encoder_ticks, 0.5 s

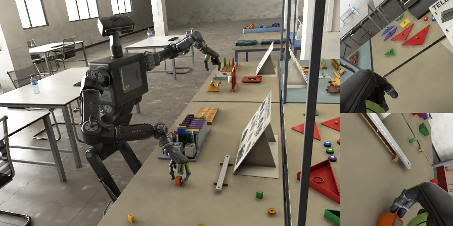R joints 47 44 -66 94 19 -70 43, 549 -280 31, 3 -37 -93, 100 9 0, 37, tips 15 21 124, 24 72 126, 7 73 125, -10 40 66, -21 39 60. L joints 97 96 -72 122 76 -84 44, 379 449 336, 0 -1 -100, -94 -34 0, 35, tips 15 -12 124, 15 -81 126, 6 -43 74, -10 -41 66, -22 -39 59. Torso joints 460. Base. Camera 1171 -1151 756, -55 75 -36, 83 55 -10
2581,2546,1294,3118,2259,1252,2532,37,15,21,124,24,72,126,7,73,125,-10,40,66,-21,39,60,3147,3143,1227,3431,2918,1088,2547,35,15,-12,124,15,-81,126,6,-43,74,-10,-41,66,-22,-39,59,460,0,0,2048

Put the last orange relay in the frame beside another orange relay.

2581,2546,1294,3117,2259,1253,2532,20,15,29,124,24,62,126,7,63,126,-10,40,66,-21,39,60,3147,3143,1227,3431,2918,1088,2547,35,15,-12,124,15,-81,126,6,-43,74,-10,-41,66,-21,-38,59,460,0,0,2048
